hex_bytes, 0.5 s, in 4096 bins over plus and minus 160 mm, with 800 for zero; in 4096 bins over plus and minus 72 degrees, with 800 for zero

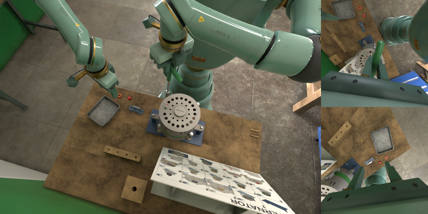R -192 591 337, 0 100 0, -76 0 65, 58. L 30 475 340, -1 100 0, 84 1 54, 14. Base. Camera 1574, 0 91 41, 100 0 0

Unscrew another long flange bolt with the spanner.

8008008008008008007848018137FA7F580AE5EFFF800800800
